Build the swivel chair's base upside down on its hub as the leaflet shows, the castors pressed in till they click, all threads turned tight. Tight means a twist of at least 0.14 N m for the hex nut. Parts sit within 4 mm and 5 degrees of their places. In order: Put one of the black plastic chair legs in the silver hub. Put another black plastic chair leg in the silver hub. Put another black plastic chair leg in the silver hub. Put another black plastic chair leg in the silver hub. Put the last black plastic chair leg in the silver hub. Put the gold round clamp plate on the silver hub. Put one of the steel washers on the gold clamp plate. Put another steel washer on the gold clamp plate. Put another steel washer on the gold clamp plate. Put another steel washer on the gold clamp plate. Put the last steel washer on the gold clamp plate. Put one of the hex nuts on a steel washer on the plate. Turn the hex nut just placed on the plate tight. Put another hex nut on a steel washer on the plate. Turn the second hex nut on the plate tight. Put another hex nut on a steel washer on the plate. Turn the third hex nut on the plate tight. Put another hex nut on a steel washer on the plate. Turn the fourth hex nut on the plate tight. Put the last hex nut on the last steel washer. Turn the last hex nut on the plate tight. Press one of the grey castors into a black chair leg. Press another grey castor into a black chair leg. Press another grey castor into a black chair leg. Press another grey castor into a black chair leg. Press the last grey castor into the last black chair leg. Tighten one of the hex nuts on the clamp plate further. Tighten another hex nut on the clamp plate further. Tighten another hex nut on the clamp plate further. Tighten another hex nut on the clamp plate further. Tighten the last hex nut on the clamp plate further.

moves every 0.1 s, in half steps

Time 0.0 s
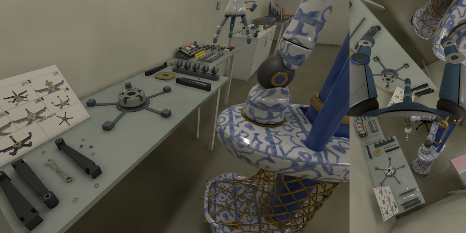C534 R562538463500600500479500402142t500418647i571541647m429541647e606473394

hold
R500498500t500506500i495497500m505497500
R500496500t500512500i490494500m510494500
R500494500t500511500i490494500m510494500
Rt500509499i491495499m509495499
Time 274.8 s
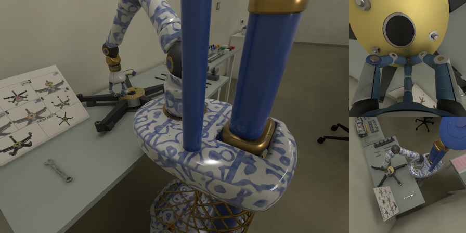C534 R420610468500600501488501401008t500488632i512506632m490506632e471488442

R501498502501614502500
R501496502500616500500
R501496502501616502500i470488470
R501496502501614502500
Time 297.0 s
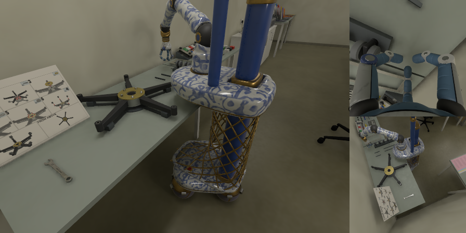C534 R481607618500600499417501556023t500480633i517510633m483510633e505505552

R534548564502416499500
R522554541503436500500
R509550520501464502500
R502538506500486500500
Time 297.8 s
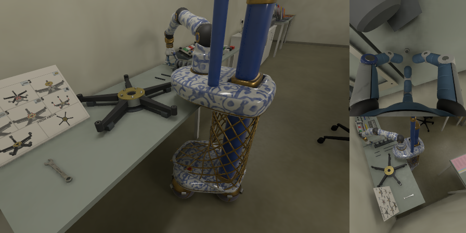C534 R486620629500600499401500511023t500480633i517510633m483510633e510522559

R500502497
R506514491501496502500
R511526487501490502500
R509532489
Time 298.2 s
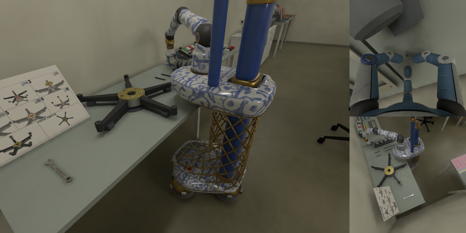C534 R487623627500600500400500508023t500480633i517510633m483510633e511521560

R504530495
R500526500
R500522500
R500514500
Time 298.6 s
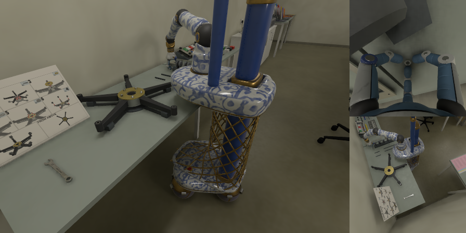C534 R487628627500600500400500507023t500480633i517510632m483510632e511524560

Rt500503500i498499500m502499500
R499506498t500505501i496498501m504498501
R499504498
R500502500t500503501i497498501m503498501
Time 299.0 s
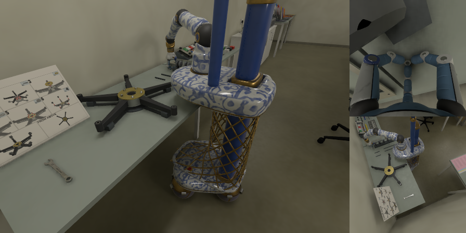C534 R487628627499600500400499507015t500485632i514508632m486508632e511524560

Rt500503500i496498500m504497500
R502502499t500504500i496498500m504497500
Rt500504500i496498500m502499500
Rt500500499i498499498m502499498
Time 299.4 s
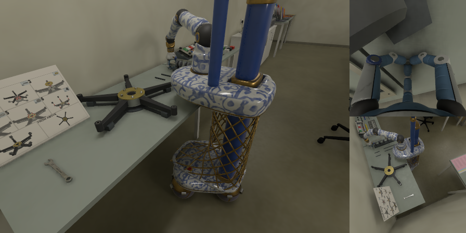C534 R487628627499600500400499507009t500488633i511507633m489507633e511524560

Rt500502497i496497496m505497496
R500502500i496497496
hold
hold
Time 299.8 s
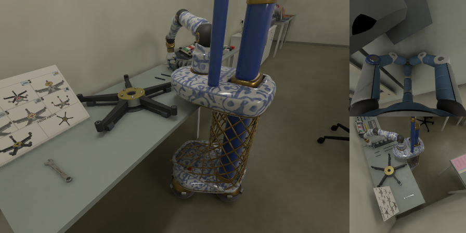C534 R488628627500600500400500507008t500487631i511506631m489506632e511524560

R499480498500496500500i496498498
R497462492500490500500
R491448467500470500500
R482450437499450498500
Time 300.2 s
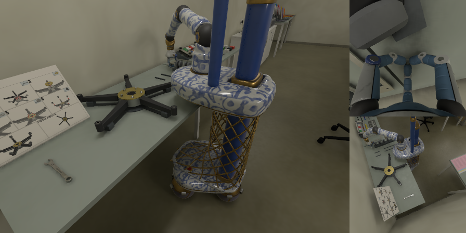C534 R487622624499600500400499497008t500487631i511506632m490506632e512517558

R473456411499436498500
R470466399499430498500
R468474393499426498500
R467480391497426500500
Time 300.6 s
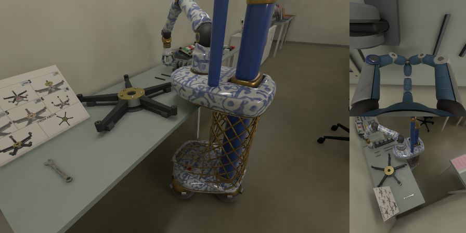C534 R481614604500600501414501450008t500487631i511506632m490506632e511498550

R467482391497428500500
R468484390497428500500
R468486390499428498500
R467486391499428498500
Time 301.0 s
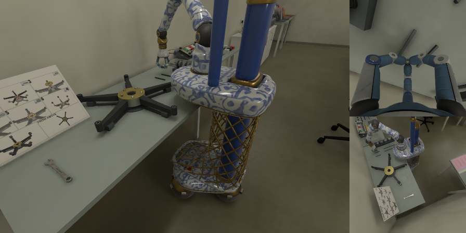C534 R474611581500600501451501413008t500487631i511506632m490506632e511486542

R467486391497428500500
R467484391497428500500
R468484393497428500500
R467486391498428501500
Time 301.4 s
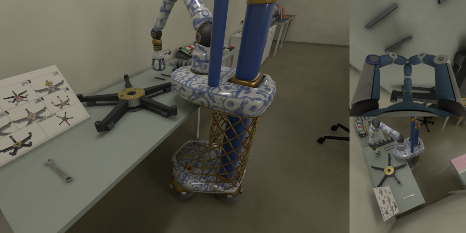C534 R467608558500600501502501400008t500487631i511506632m490506632e509479534

R467486391498428501500
R467486391499426498500
R468486393499428498500
R468486393497428500500
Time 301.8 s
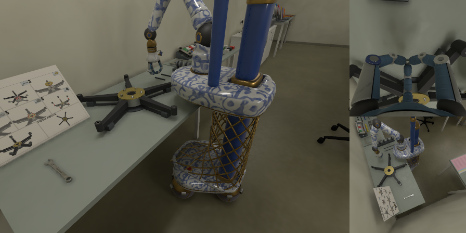C534 R460605535500600501553501415008t500487631i511506632m490506632e505475526

R467484391497428500500
R467486391497428500500
R466486394500428500500
R468486393500428500500
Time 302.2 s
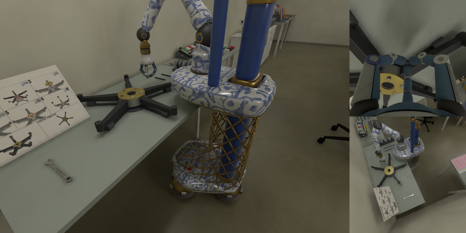C534 R453602515500600500585500448008t500487631i511506632m490506632e500473520

R467486391497428500500
R468486393497428500500
R466488394497428500500
R467490391500428500500
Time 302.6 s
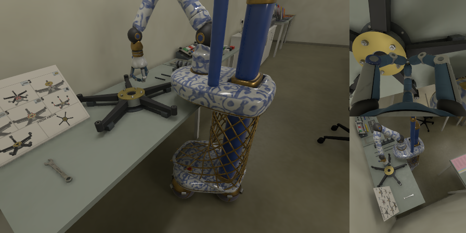C534 R446599489500600500600500505008t500488631i511506632m490506632e493475515

R467494391498428501500e451522469
R468500393498430501500
R471512408497438500500
R478524427500448500500
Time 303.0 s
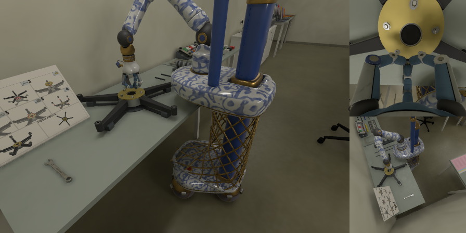C534 R439599467500600500585500553008t500487631i511506632m490506632e482481509

R488532459500466500500
R497532485498484501500t500502499i496497497m504498498
R500520500
hold
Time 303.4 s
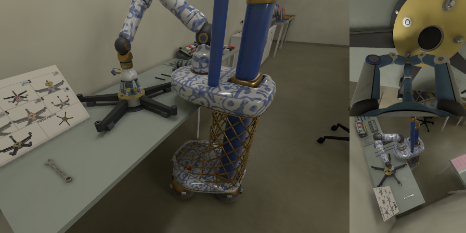C534 R437605462500600500575500566008t500487632i511505632m490506632e476486507

R500500500500500500500
hold
hold
hold
R500504503
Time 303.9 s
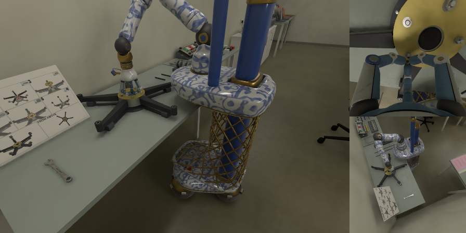C534 R437605462500600500575500566008t500487632i511505632m490506632e476486507

R498508504
R498508504
R497506502
R498504501
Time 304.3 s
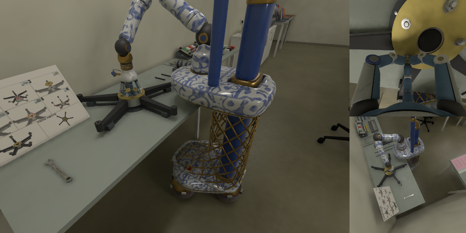C534 R437607463500600500575500566008t500487632i511505632m490506632e475487507

R500506500
R501506502
R500506500
R500504500
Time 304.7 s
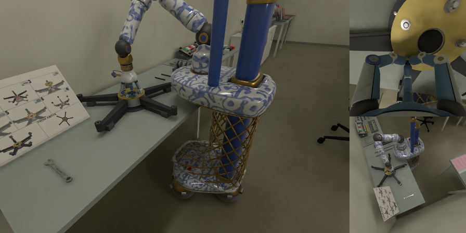C534 R437608463500600500575500566008t500487632i511505632m490506632e475488507

R500504500
hold
hold
hold
R500502500t500503498i494498496m504497496
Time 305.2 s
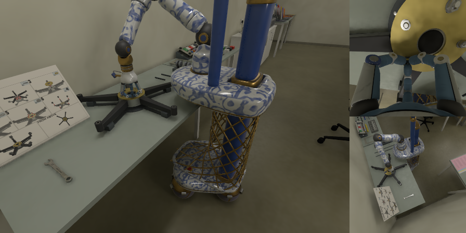C534 R437609463500600500575500566008t500487632i511505632m490506632e474488507

R500504500500508500500t500506497i491496494m508495494
R500504500500544500500t500506496i491496493
R500504500500586500500m508494494
R500502500501608502500
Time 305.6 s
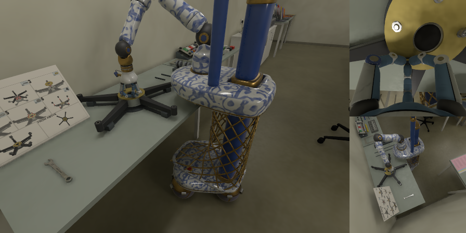C534 R437609463500600500592500540008t500488631i511506631m490506631e475487504

R500502500501612502500i491495494
R500502500500612500500
R500502500500612500500
R498502501501612502500
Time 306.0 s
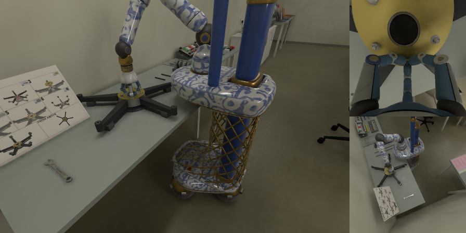C534 R437609463500600500592500462008t500488631i510505631m490506631e476483496

R498500501501614502500
R498500501500614500500
R498500501500612500500
R498500501500612500500
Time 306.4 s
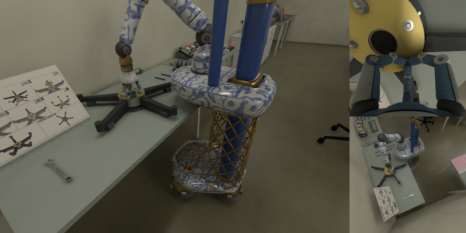C534 R437609463500600500535500406008t500488631i510506631m490506631e477480488

R500500503500612500500
R500500503500612500500
R500500503501610502500
R498500501501610502500
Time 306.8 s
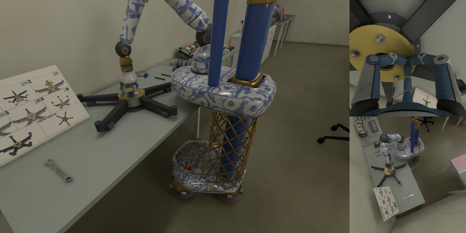C534 R437609463500600500456500410008t500488631i511506631m490506631e478478480

R500500500500612500500
R500500503500612500500
R500500503500610500500
R501500502498610501500
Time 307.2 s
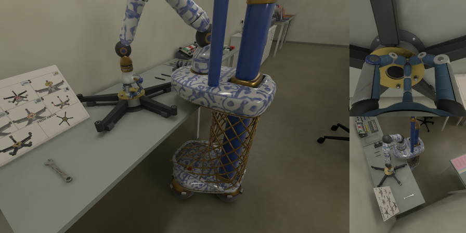C534 R437609463500600500405500470008t500488631i511506631m490505631e480478473

R500500500498612501500
R500500500500612500500
R500500500500610500500
R498498501501610502500
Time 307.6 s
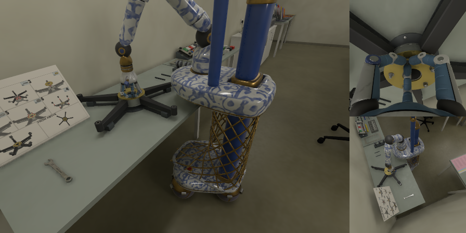C534 R437609463500600500413500548008t500488631i511505631m490505631e481478466

R500498500501610502500e509506454
R500500500500610500500m509496494
R500500500500610500500
R500500500500610500500
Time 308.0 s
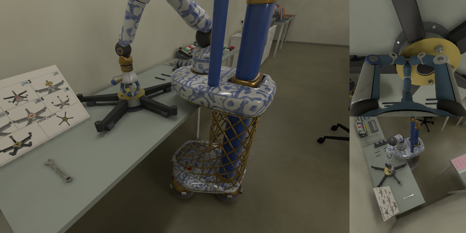C534 R437609463500600500474500597008t500487632i510505631m489505632e483479457

R500500500501612502500
R498500501501612502500
R498500501498610501500
R498500501498610501500
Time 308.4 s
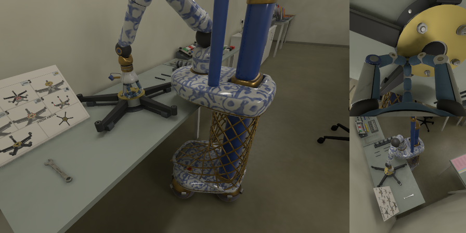C534 R437609463500600500553500585008t500488632i510505631m489505632e484481449

R498500501500610500500
R500500500500610500500
R498500501500612500500
R498500501500612500500
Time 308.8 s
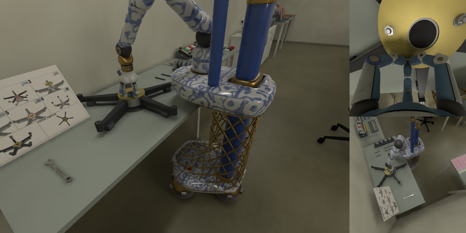C534 R437609463500600499598500520008t500488631i510506631m489506632e486484442

R498500501500604500500t500504498i494496496m508496495e510526459
R498500501500570500500t500501499i498498498m503498498
R498500501502524499500t500499500i501500500m499500500
R498500501502464499500t500498500
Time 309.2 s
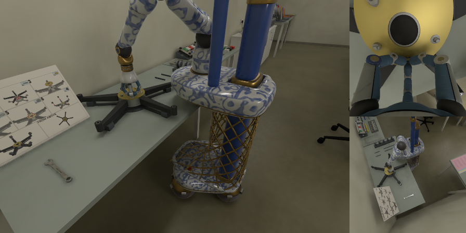C534 R437609463500600500595500470008t500489631i511506632m489507632e488488436

R500500500502416499500t500497501i501501500m498501500
R501502502500392500500t500496501i502501500m497501500
R501502502500386500500t500497500i503501500m497502500
R501500502500386500500m497502500
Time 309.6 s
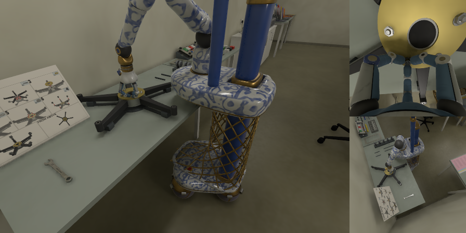C534 R437609463500600500596500528014t500485632i512508632m486507632e486484443

R500498500502388499500
R500500500502388499500t500499500i501501500
R500500500500388500500t500499501i501501500
R500500500499388498500t500499501i501501501
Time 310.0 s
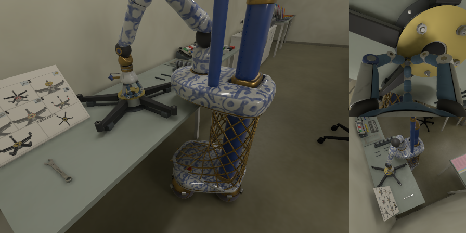C534 R437609463500600500535500594018t500483632i514509632m484509632e484481451

R500498500499390498500t500499501
R500500500500388500500
R501500502500388500500
R501500502500388500500
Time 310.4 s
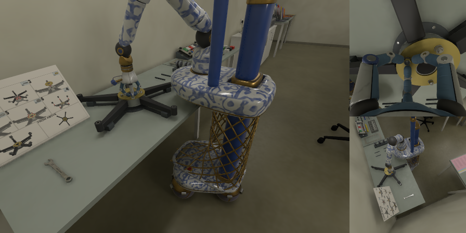C534 R437609463500600500456500590019t500483633i515509633m484509632e482478459

R500500500500388500500
R500500500502388499500
R500500500502390499500
R500500500499390498500
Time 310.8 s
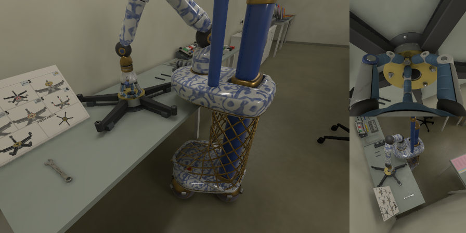C534 R437609463500600501408500539019t500482633i515509633m484509632e481478467

R500498500499388498500
R500498500500388500500e494500529
R502500499500390500500
R502502499502390499500
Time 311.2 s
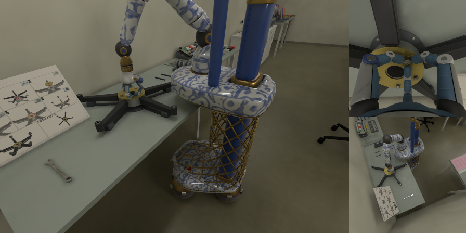C534 R437609463500600500413500451019t500482633i515509633m484509632e480477474

R501500502502388499500
R500500500500388500500
R500500500499388498500
R501500502499388498500
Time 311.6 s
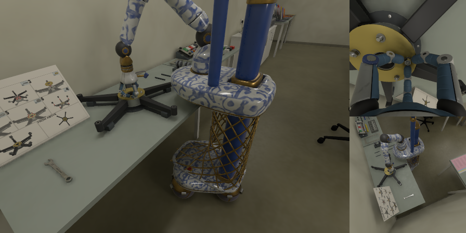C534 R437609463500600500476500403019t500482633i515509633m484509632e478478482

R501500502500390500500
R502500499500390500500
R502500499502388499500
R500500500500388500500
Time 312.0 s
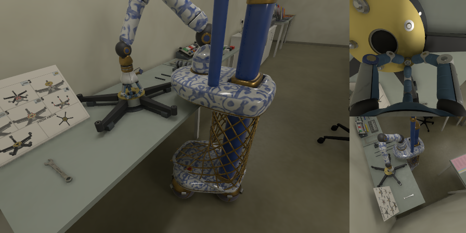C534 R437609463500600500554500416019t500482633i515509633m484509632e477481490

R500500500500390500500
R500500500499390498500
R500500500499388498500
R501500502500388500500
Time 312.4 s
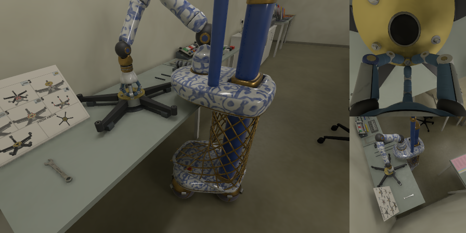C534 R437609463500600500598499482019t500482633i515509633m484509632e475484499

R501500502500388500500e496516530
R502502499500388500500
R500500500500396500500
R500500500500434500500
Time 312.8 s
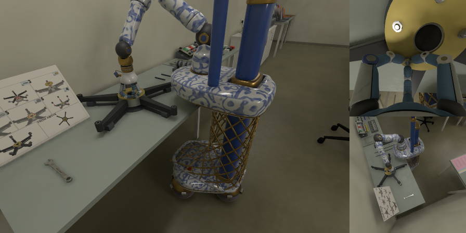C534 R437609463500600500587500550019t500482633i515509633m484509632e474488505

hold
hold
hold
Rt500503500i498498500m502499500
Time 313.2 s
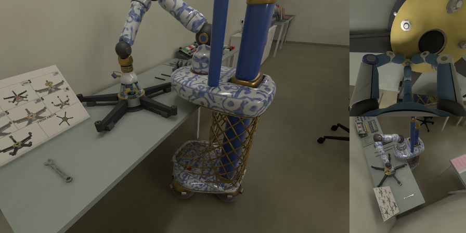C534 R437609463500600500575500566019t500483633i515509633m484509632e474489506

R500500500500500500500t500505500i496497500m504498500
Rt500505500i496497500m504498500
Rt500504500i495497500m504498500
Rt500499500i498499500m504498500
Rt500500499m501500500
